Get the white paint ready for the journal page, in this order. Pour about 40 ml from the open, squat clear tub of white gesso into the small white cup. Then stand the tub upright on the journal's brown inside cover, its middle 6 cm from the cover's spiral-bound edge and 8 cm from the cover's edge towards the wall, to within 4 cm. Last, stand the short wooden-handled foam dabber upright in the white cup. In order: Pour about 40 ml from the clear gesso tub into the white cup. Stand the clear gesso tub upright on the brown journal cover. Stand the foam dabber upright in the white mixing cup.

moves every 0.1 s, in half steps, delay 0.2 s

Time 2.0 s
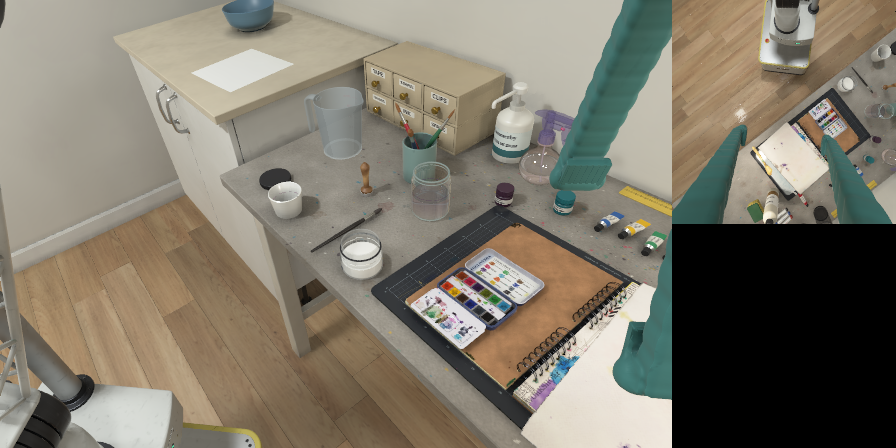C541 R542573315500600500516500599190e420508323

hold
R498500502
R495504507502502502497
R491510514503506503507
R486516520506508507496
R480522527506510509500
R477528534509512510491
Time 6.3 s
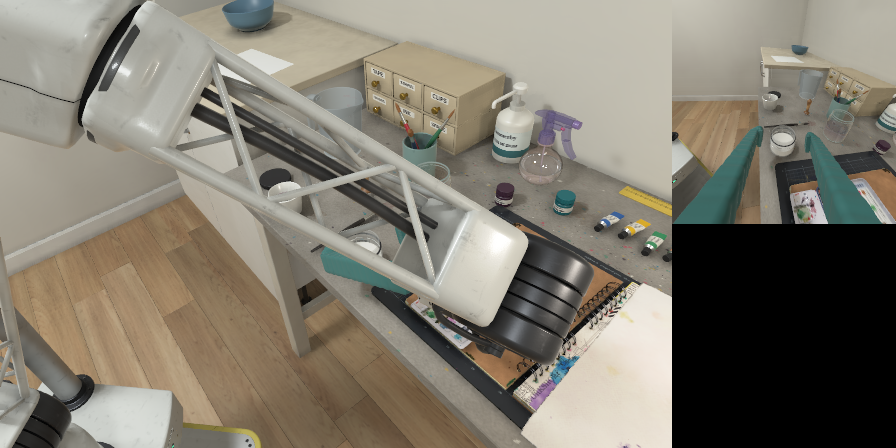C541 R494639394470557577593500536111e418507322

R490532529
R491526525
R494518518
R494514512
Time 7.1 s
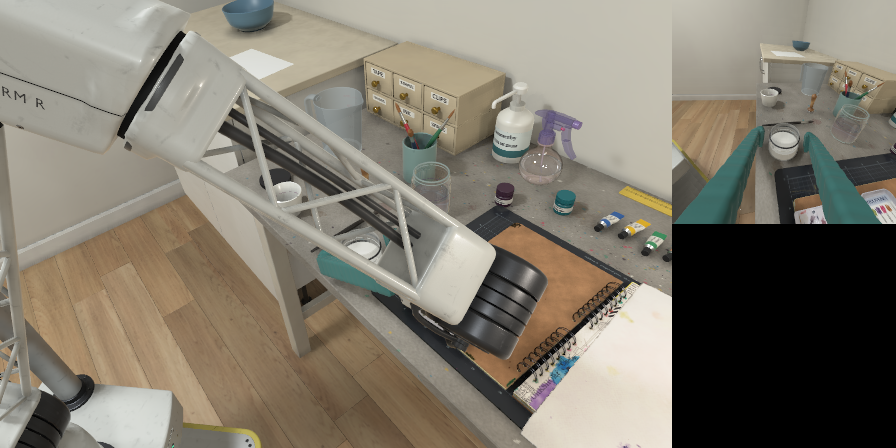C541 R490650403470557577593501536104e421508325

R500500500500500500469
R500500500
hold
hold
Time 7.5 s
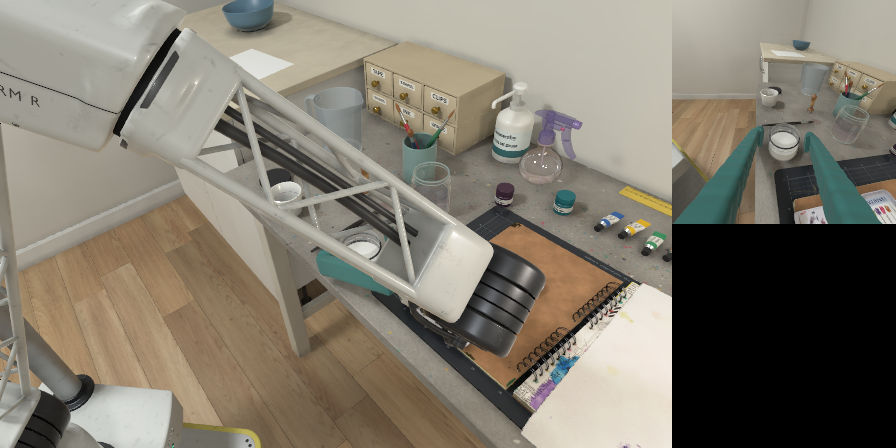C541 R490649403470557577593500536107e421508325

hold
hold
hold
hold
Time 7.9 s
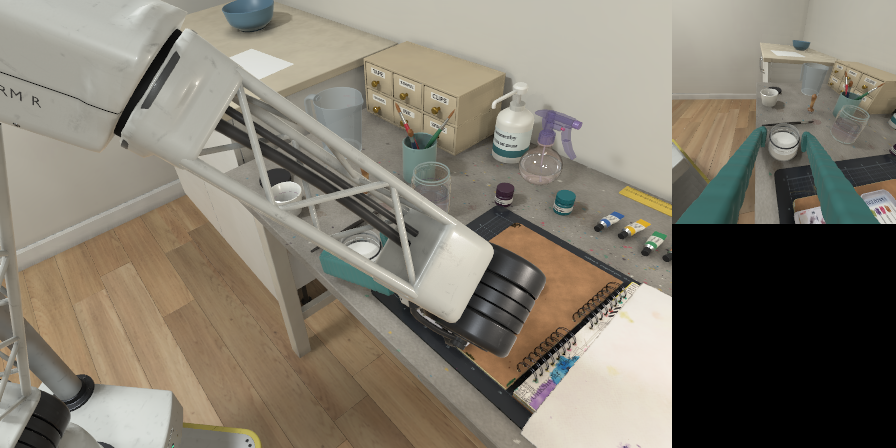C541 R490649403470557577593500536087e421508325

hold
hold
R500500500500500500493
R500500500500500500504
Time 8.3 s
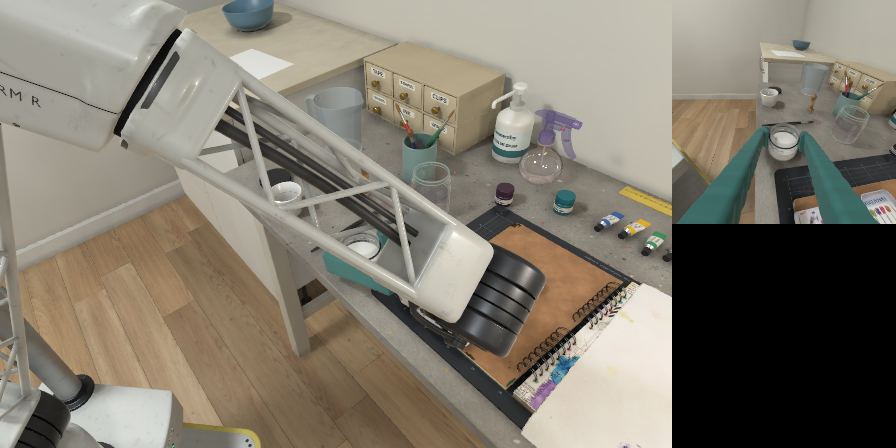C541 R490649403470557577593500536078e421508325

hold
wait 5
R500498500
R500494500
R498488500
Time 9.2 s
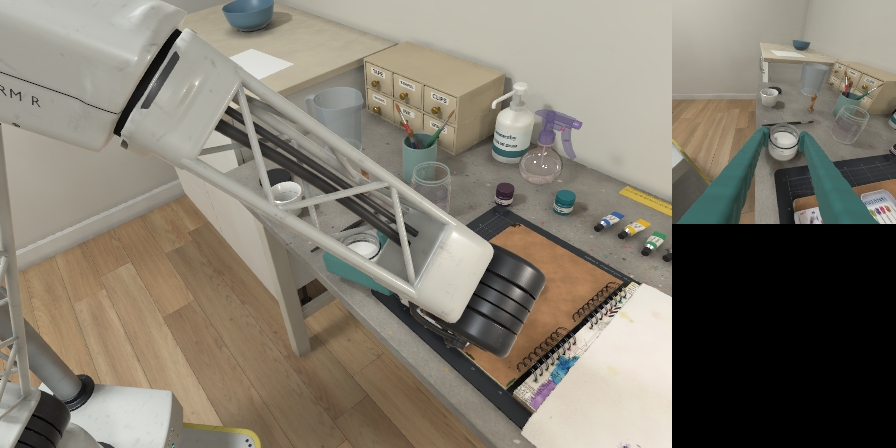C541 R490649403470557577593500536078e421508325

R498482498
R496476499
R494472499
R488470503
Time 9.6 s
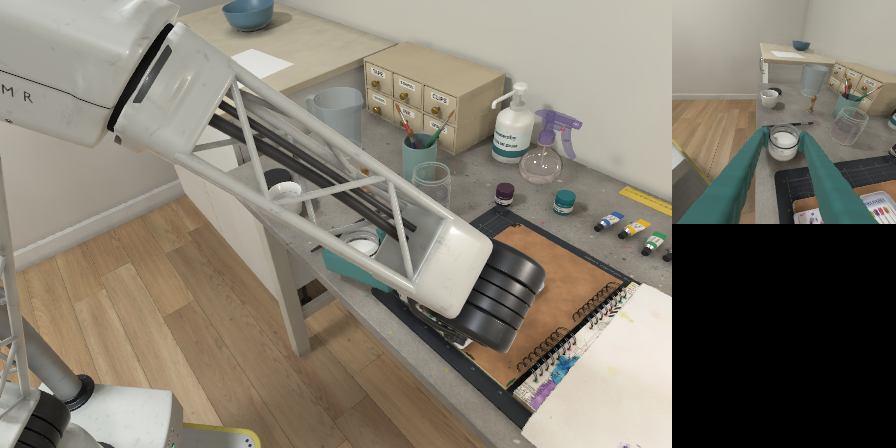C541 R490647403471557576593500536078e419507325

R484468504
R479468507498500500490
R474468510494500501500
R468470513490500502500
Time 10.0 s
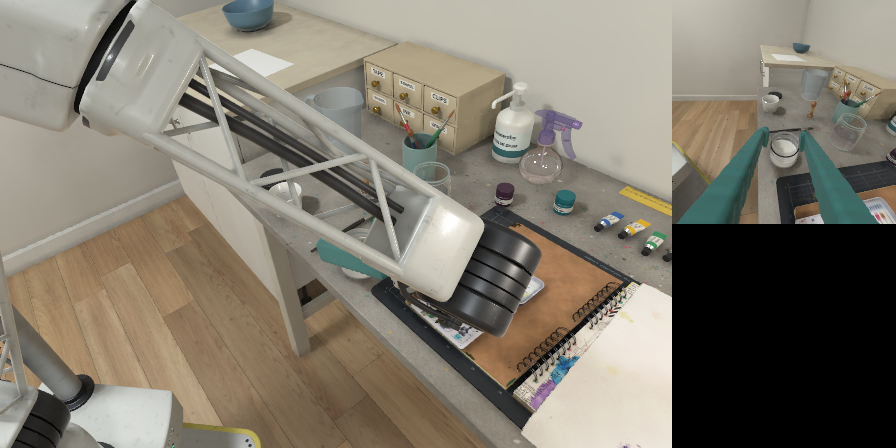C541 R488641404471557576593500536080e414505326

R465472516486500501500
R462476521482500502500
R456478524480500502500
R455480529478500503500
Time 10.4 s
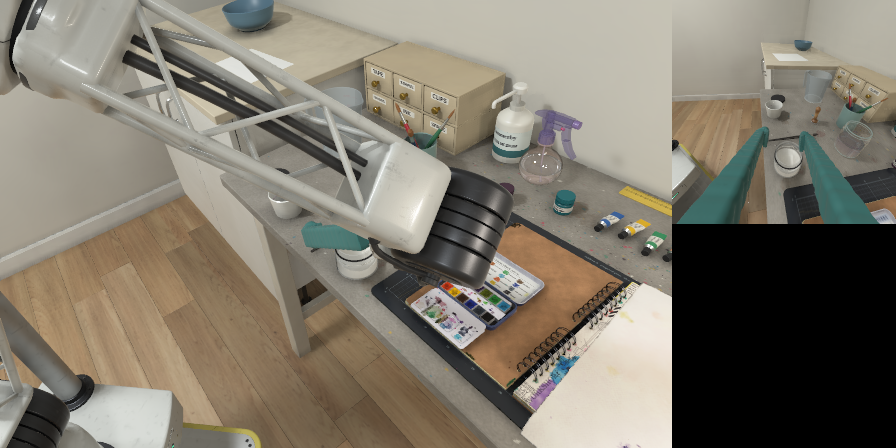C541 R481635406470562572593503536080e403501328

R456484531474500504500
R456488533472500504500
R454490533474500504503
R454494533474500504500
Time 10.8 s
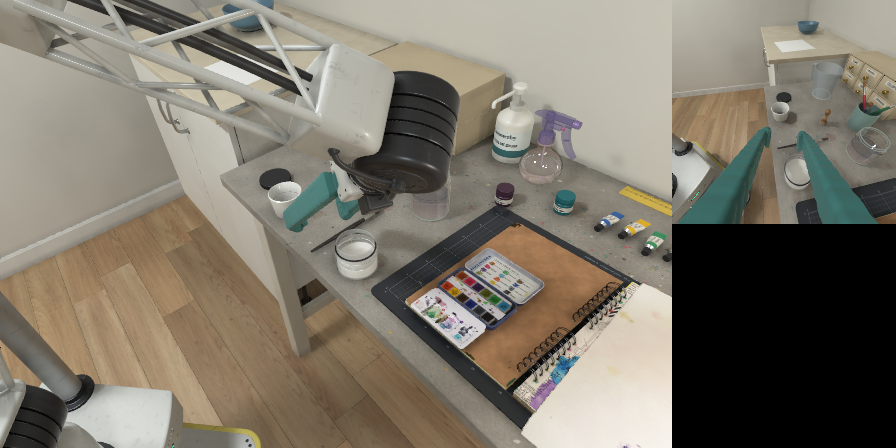C541 R472631412469573561593511534069e390497333

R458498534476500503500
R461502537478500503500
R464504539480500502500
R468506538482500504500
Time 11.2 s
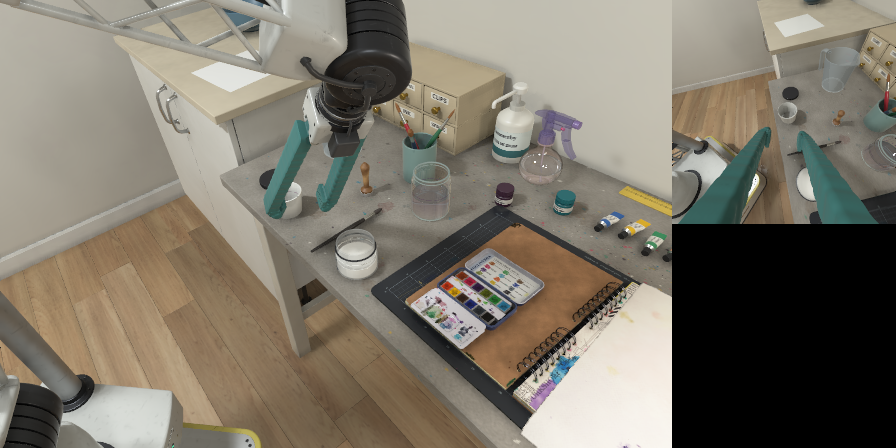C541 R463630419468584544593519531069e381495338

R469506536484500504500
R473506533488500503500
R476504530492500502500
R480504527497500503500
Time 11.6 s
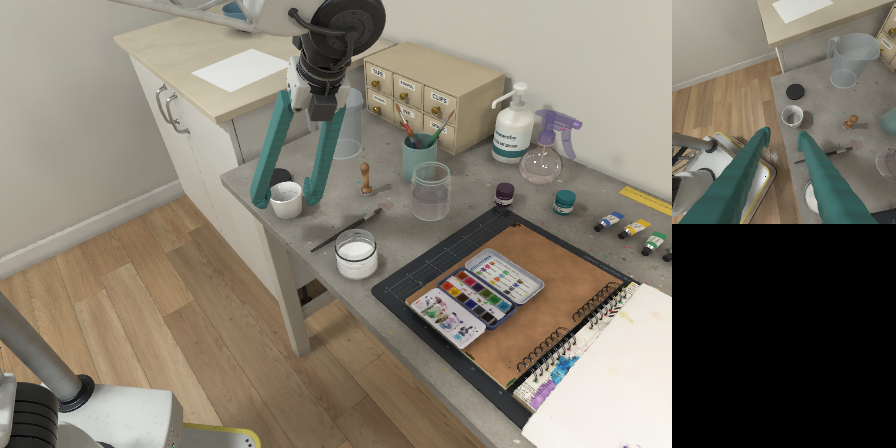C541 R456631427466589531593525528072e380495344

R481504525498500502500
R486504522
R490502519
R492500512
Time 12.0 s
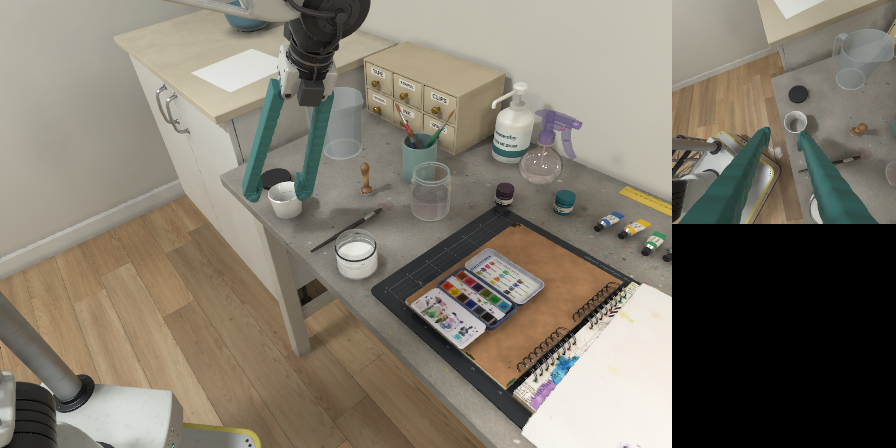C541 R451632433466590526592528527072e380495347

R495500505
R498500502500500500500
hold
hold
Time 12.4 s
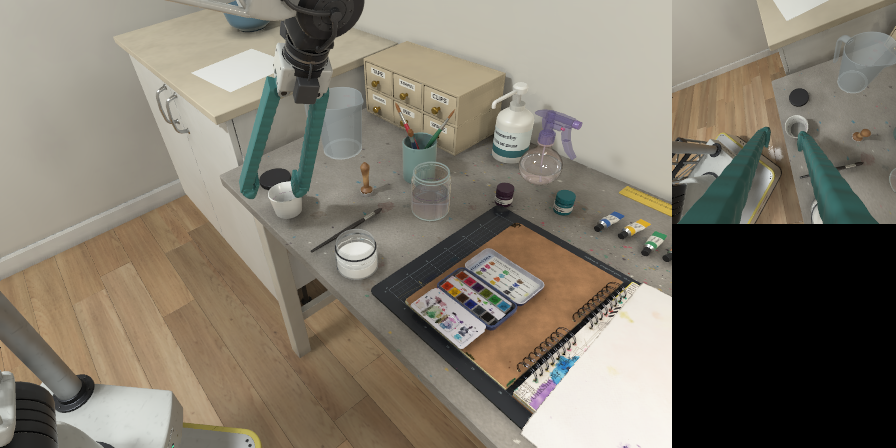C541 R449632436465590526592528527072e380495348

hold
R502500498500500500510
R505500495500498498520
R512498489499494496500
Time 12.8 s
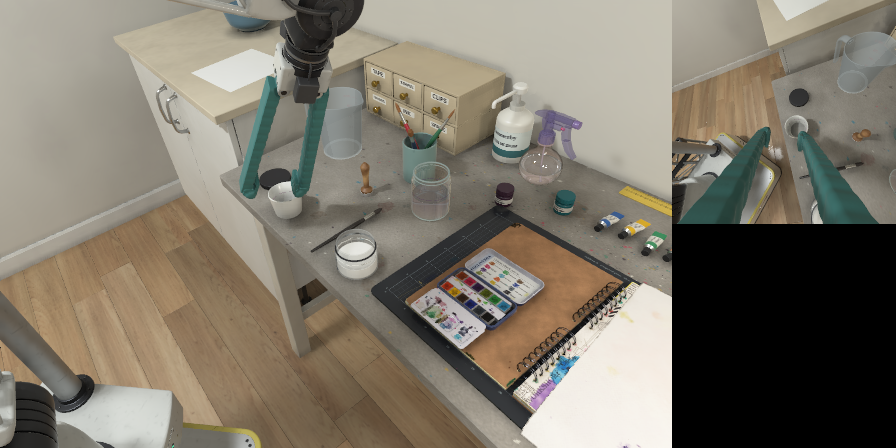C541 R449632436465590526592528527072e380495348

R515496486499492494530
R521498483496490493500
R524496478496488491528
R529496473496484491500
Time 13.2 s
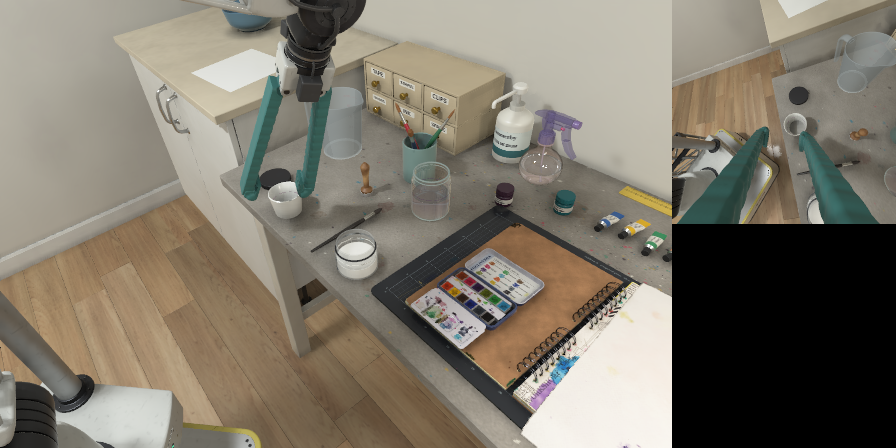C541 R451632434467591525592526530084e380495348

R532494470495482489500
R536498467495482487500
R537496465495482487500
R541498464495480487500
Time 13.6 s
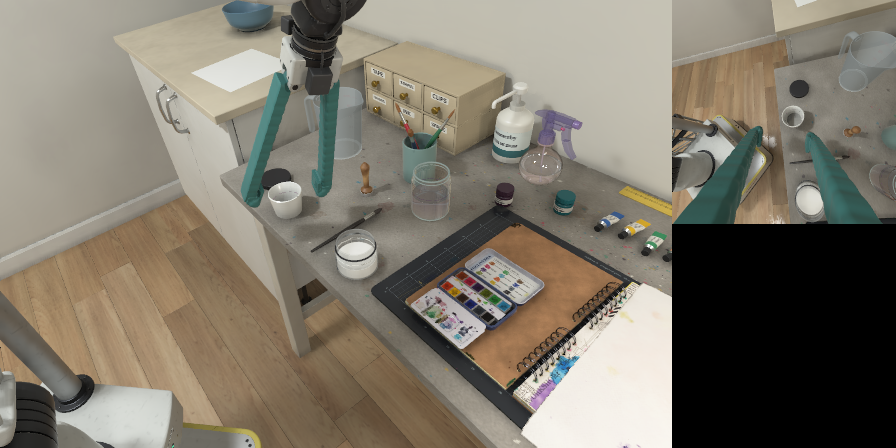C541 R457631429470594519590520539112e381496348

R543500464495478485500
R545502461495478485500
R548502458492480483500
R548508458492480483500
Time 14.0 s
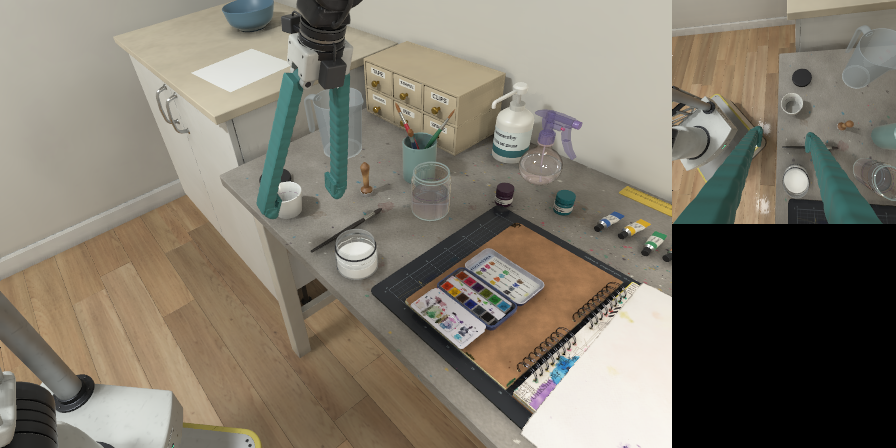C541 R466631422477596513585513551112e381496348

R544510459495480485500
R543516462495480485500
R543522462495482485500
R540528466495482487500
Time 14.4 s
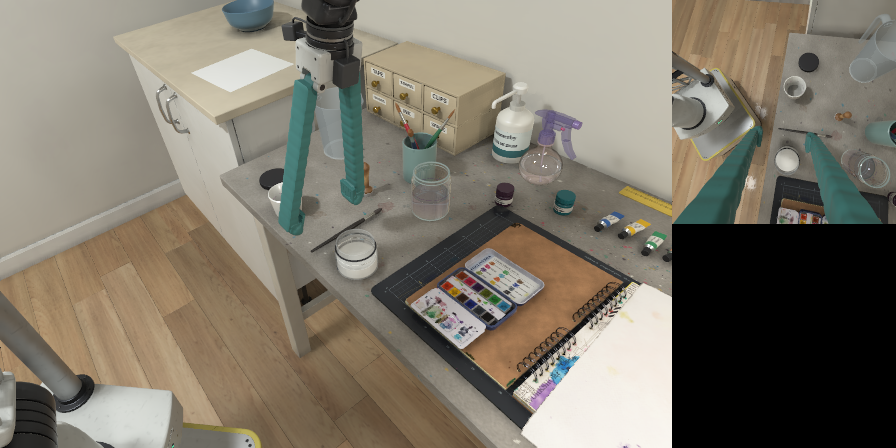C541 R476633413486599507577507563112e381496347

R535534472495484487500
R526540478495486489500
R518544481495488489500
R515544484496492491500
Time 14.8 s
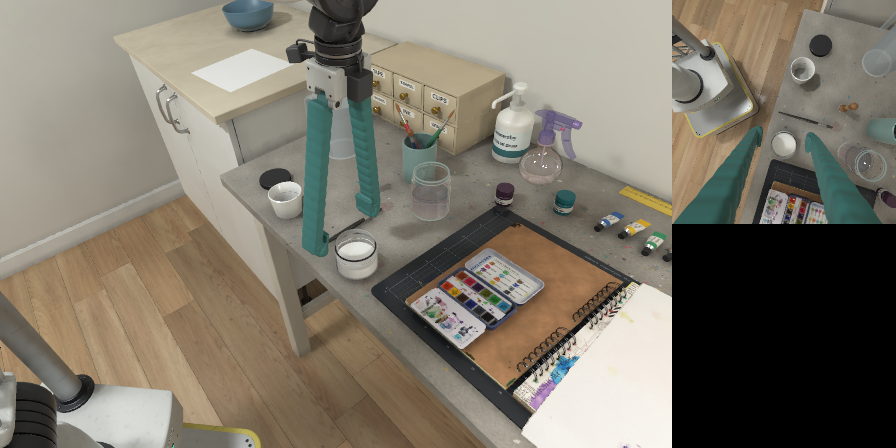C541 R484638406493600503569503573112e381496346

R510540490496494493500
R508538492
R503534495500498498500
R503526497
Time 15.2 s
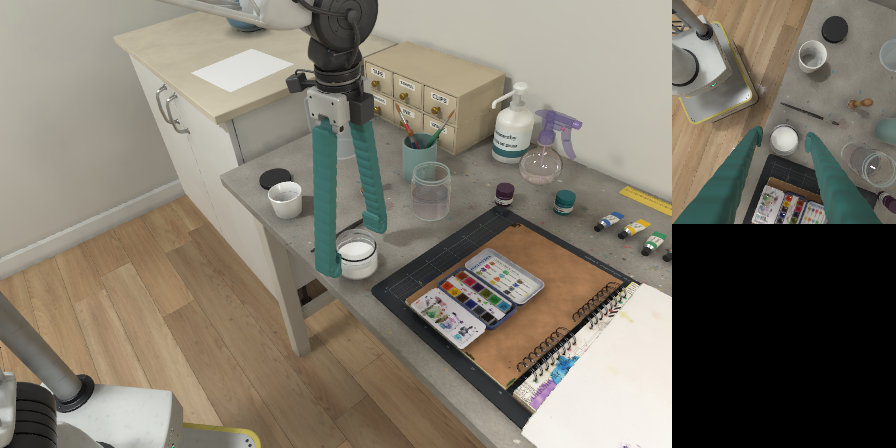C541 R487647403499600500564501577112e382496347

R502522500
R500516500
R498510500
hold
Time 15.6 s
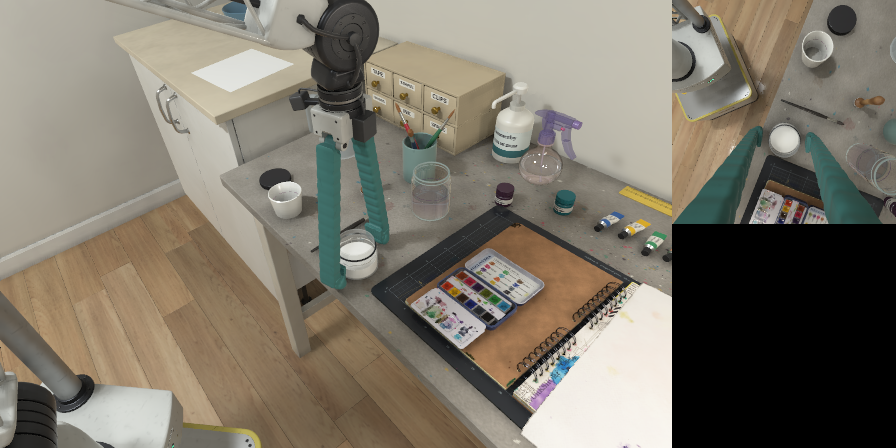C541 R488654402499600500563500578112e384496348

hold
R500498500500500500460
R500500500500500500460
R500500500500500500460
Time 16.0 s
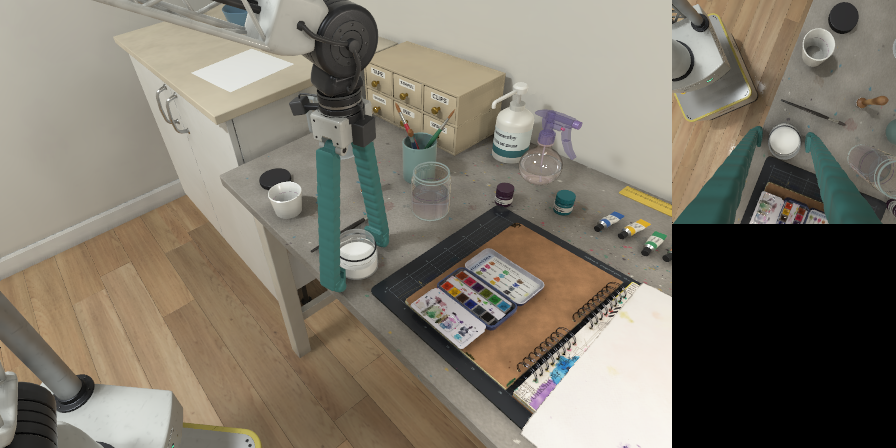C541 R488655402499600500563500578112e384496348

hold
R500498500500500500460
R500500500500500500465
R500500500
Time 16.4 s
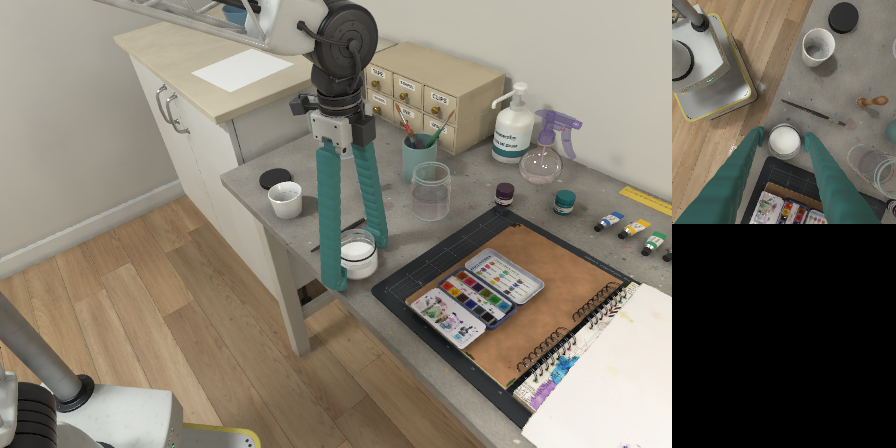C541 R488655402499600500563500578101e384496348

hold
hold
hold
hold
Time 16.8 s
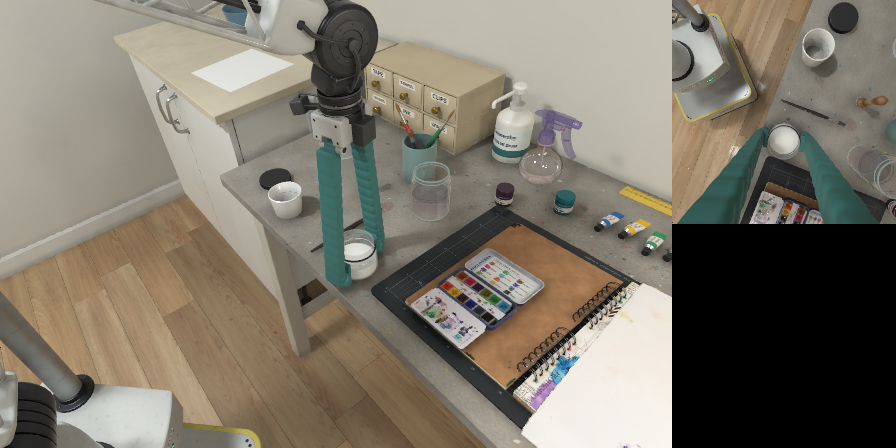C541 R488655402499600500563500578080e384496348

hold
hold
hold
hold
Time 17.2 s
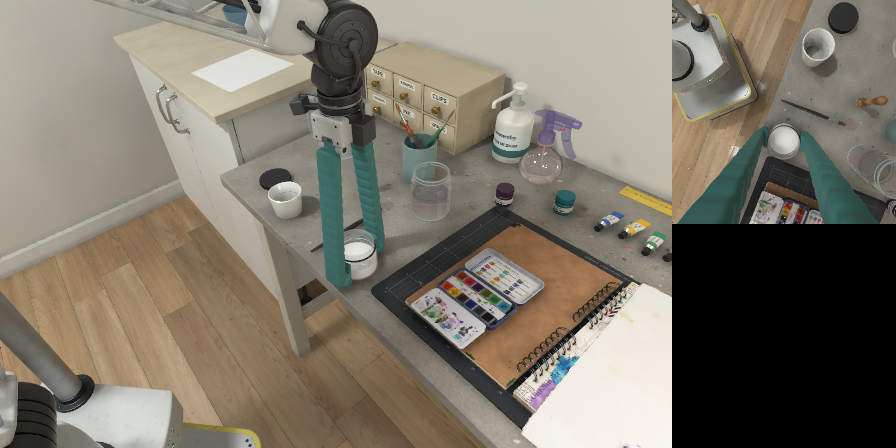C541 R488655402499600500563501578079e384496348

hold
R500496500
R500490500
R500484500
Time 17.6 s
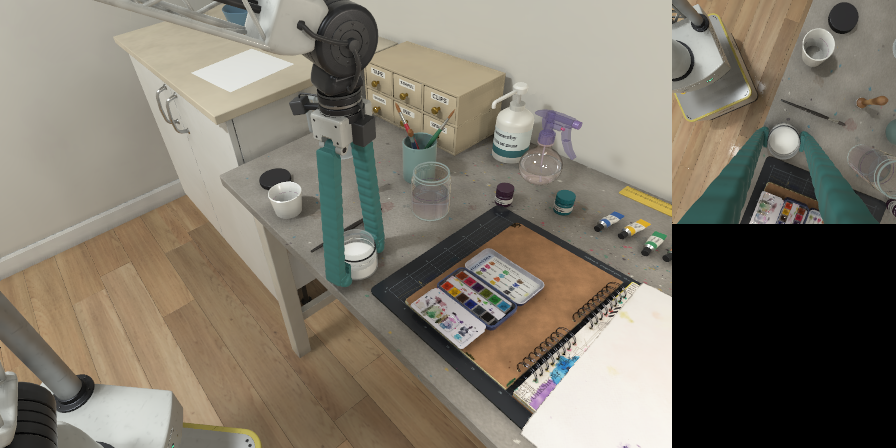C541 R488655402499600500563501578079e384496348

R500480500
R500478500
R500480500
R500488500
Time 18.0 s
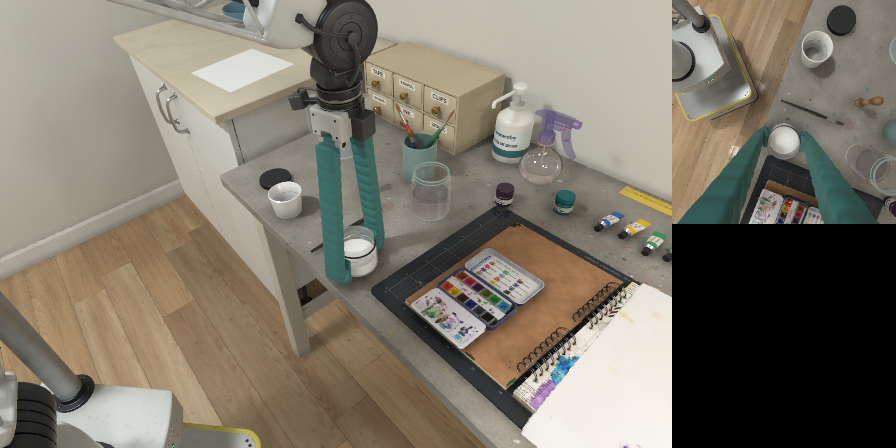C541 R488652402500600500563500578079e383496348

hold
R500498500
hold
hold
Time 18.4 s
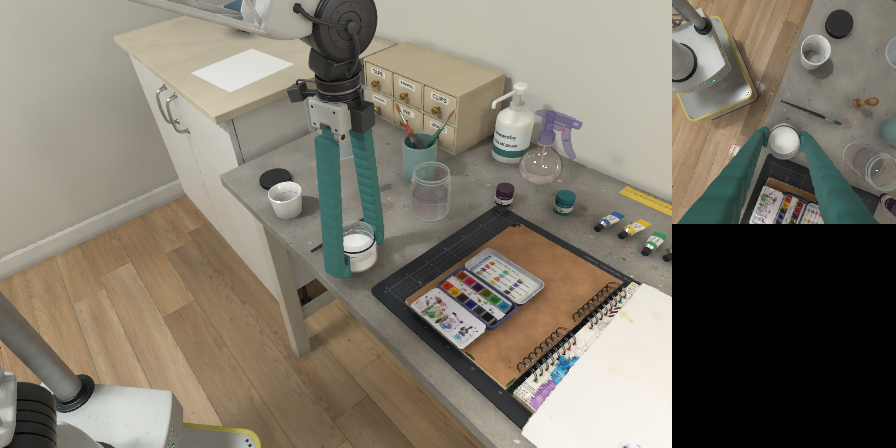C541 R488650402500600500563500578079e382496347

R498496500
R496490501
R495482505
R494476508
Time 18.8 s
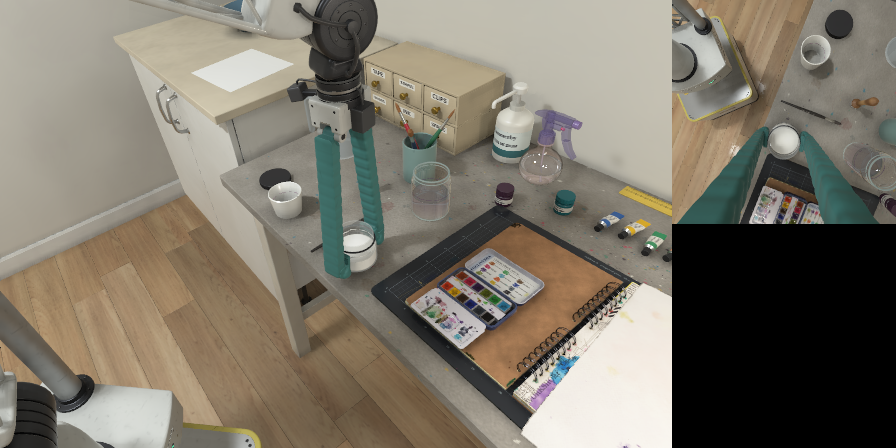C541 R488649402499600500563501578079e382496347

R489470513
R483464516502500502500
R477460524503500503500
R475460532506500507500
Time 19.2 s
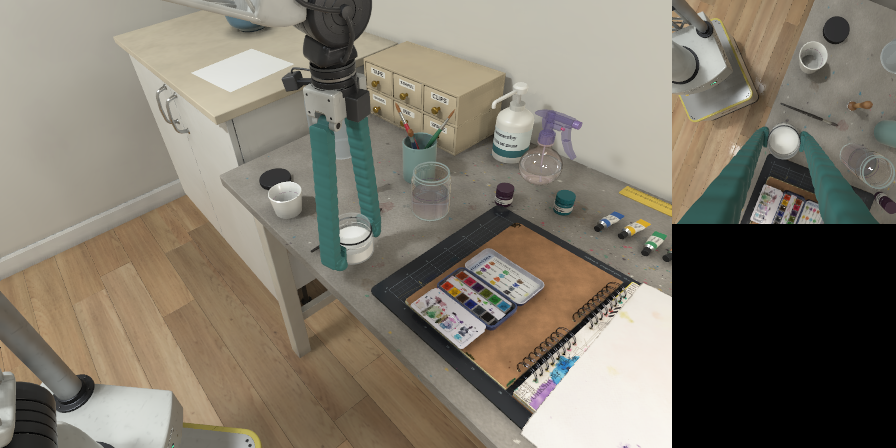C541 R486645404500600500563500578079e380495347

R468464540507500511500
R465466545509500512500
R460470550512500516500
R457474553514500517500
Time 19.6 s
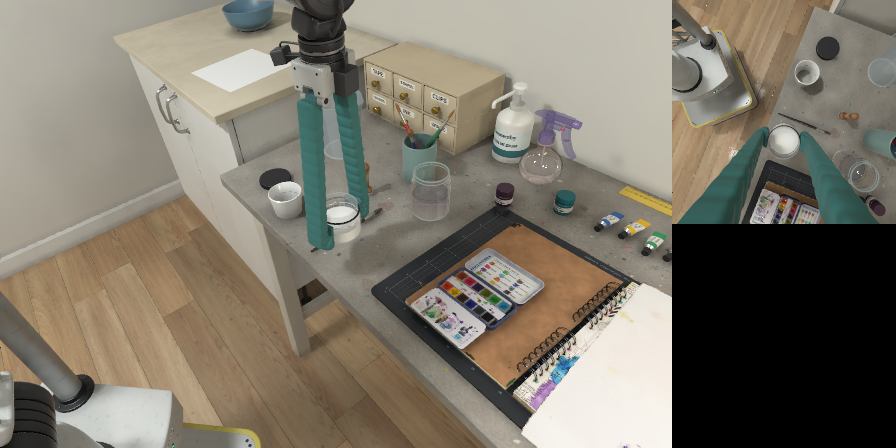C541 R481637410496600502563501578079e377495346

R455476555517500521500
R454478558519500522500
R452482560522500526500
R450486561522500526500
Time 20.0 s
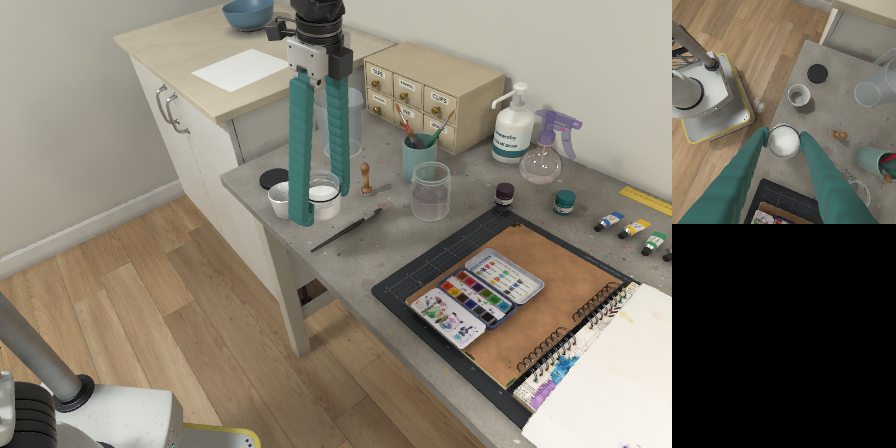C541 R472631421486598511563501578079e379495347

R448490561520500526500
R448494561520500524500
R450498559517500523500
R451502556517500521500
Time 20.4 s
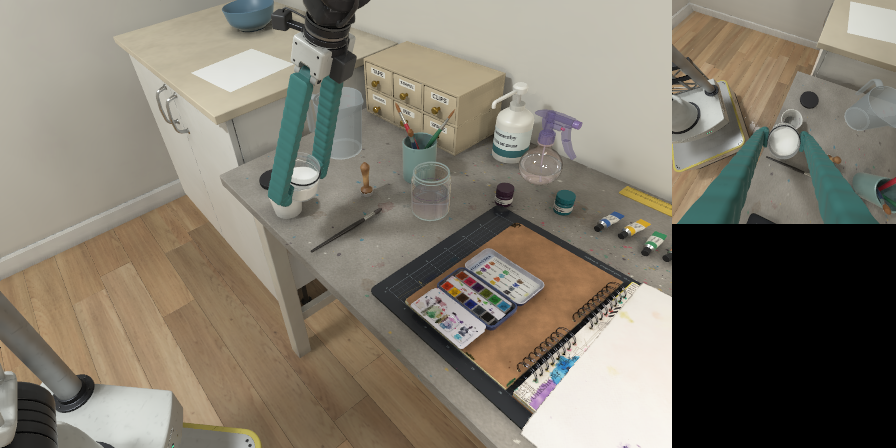C541 R461628434470592524563501578079e384497349

R453508556515500519500
R456510551514500515500
R460514548511502512500
R463514543508502508500
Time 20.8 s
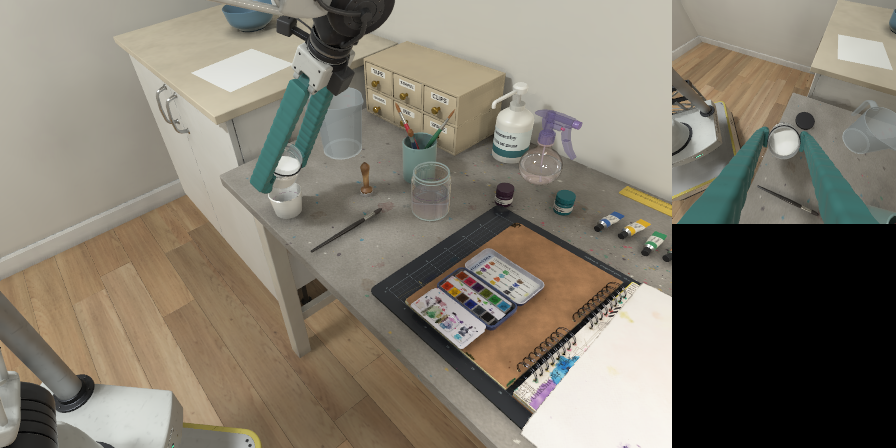C541 R451629446457584533562501578079e389498352

R465518537505500505500
R470518529505500503500
R476518522
R481516517
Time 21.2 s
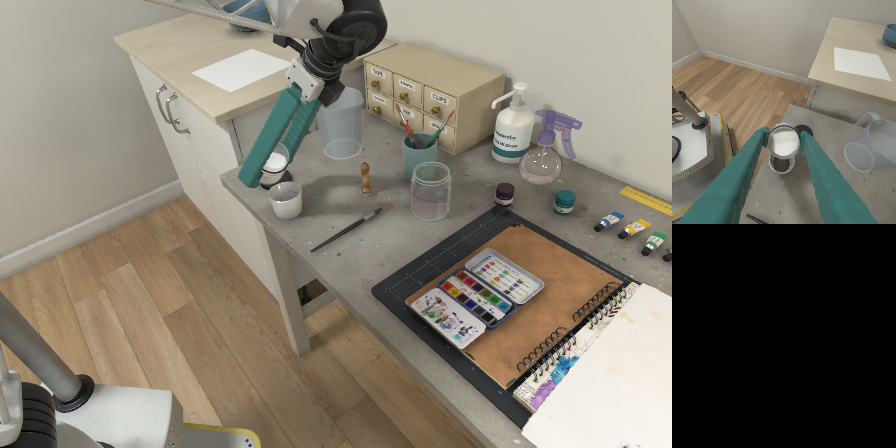C541 R443632455452580537562501578079e391499355

R488512511
R494508508
hold
hold
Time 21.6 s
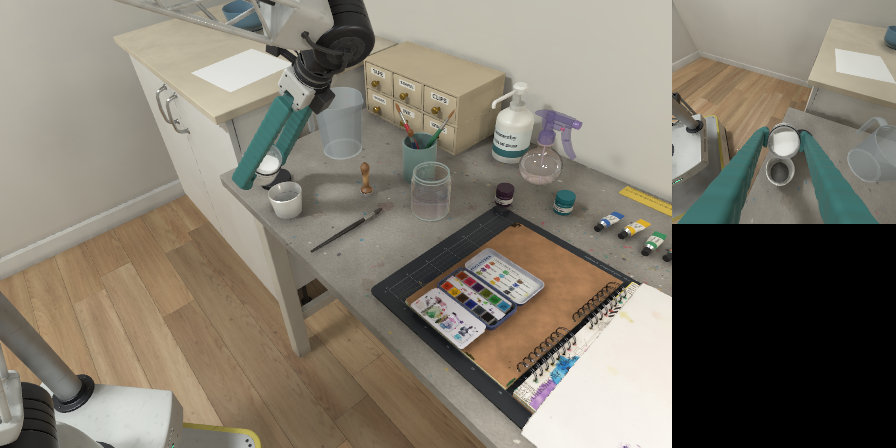C541 R439635459452579538563501578079e390499356

hold
hold
hold
hold
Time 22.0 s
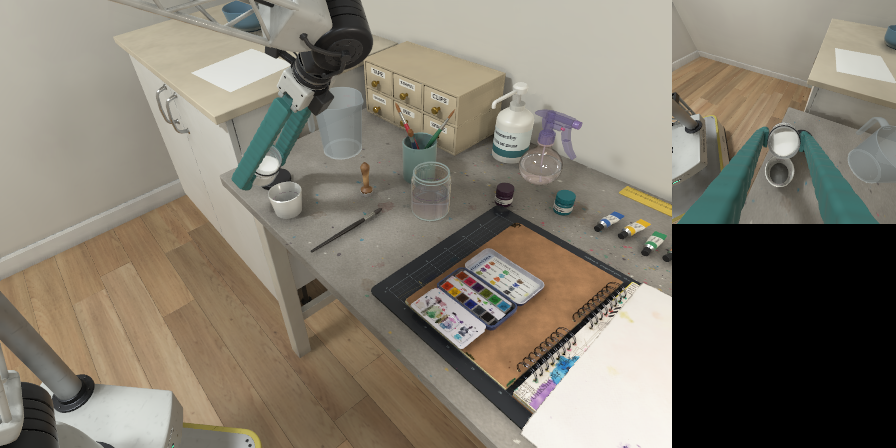C541 R438636460452579538563501578079e390499356

hold
hold
hold
R500500500502500502500
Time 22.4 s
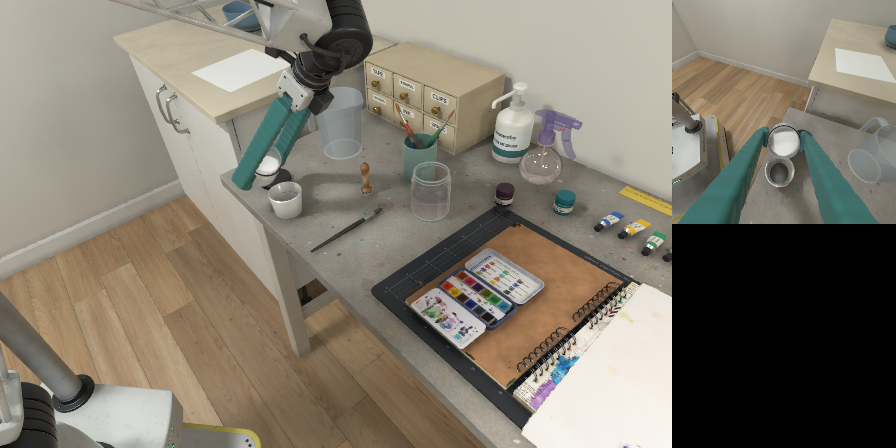C541 R438636460452579538563501578079e390499356

R500500500503500505500
R500500500506500507500
R500500502506500507500
R500500500506500507500
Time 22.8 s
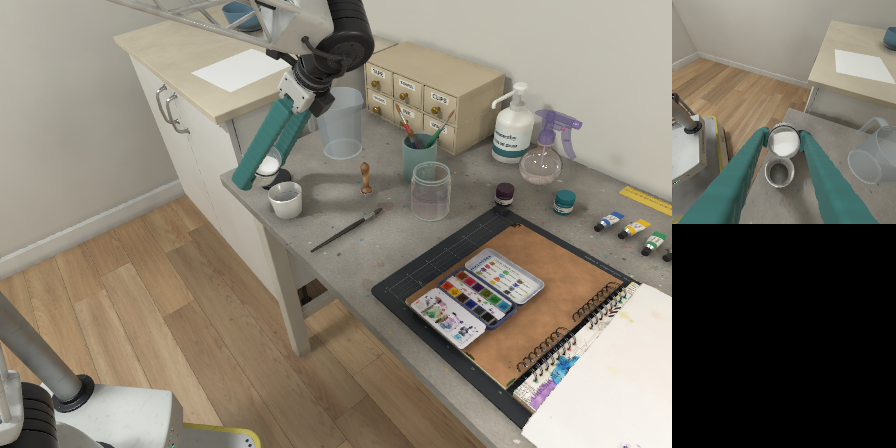C541 R438636460451578539563501578079e391499357

R498500500506500507500
R498500500506500507500
R500502500504500507500
R500500500503500505500
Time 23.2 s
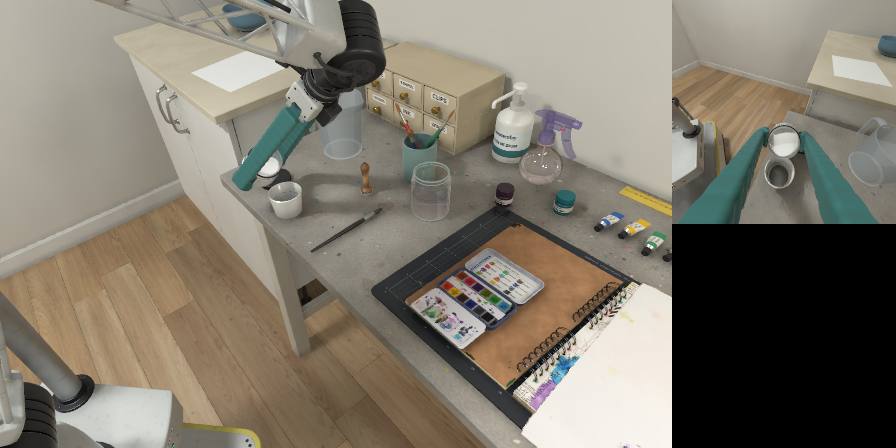C541 R438636460447573543563500578079e395501357

R500498500505500505500
R500498500
R500500500503500503500
R498498500503500503500
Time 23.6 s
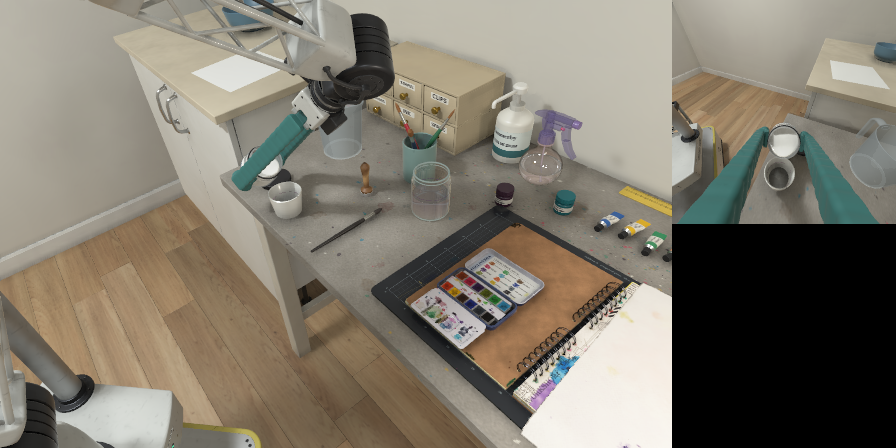C541 R438636460444569545563501578079e398502357

R500498500503500505500
R500498500503500505500
hold
R500500500503500503500
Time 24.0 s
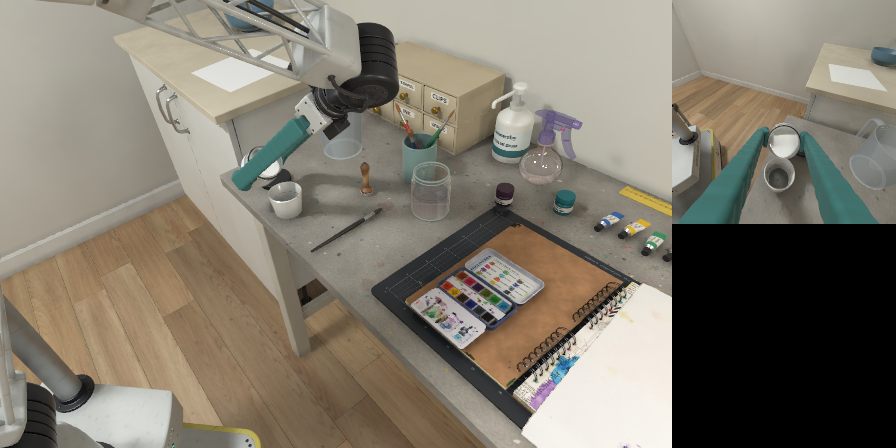C541 R438636460442567547563501578079e400502358

R500498500503500503500
R500498498503500503500
R500498498503500503500
R500498500503500503500
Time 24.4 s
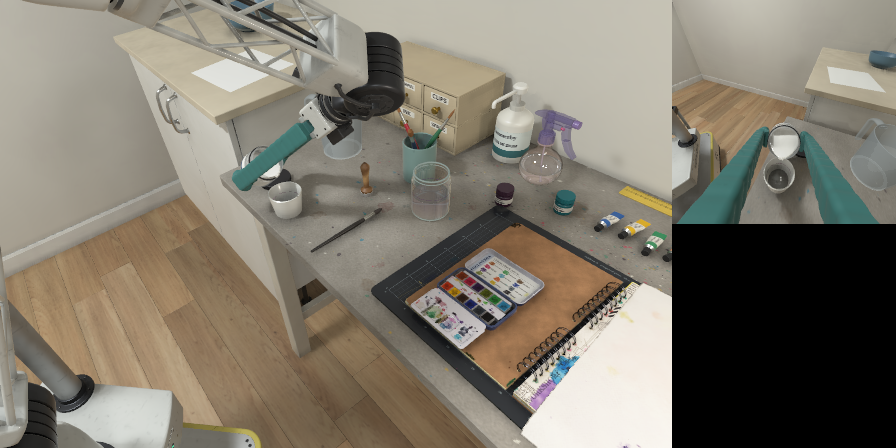C541 R438636460440564548563501578079e403503358

R500500500503500503500
R500500500503500503500
R500500500503500503500
hold
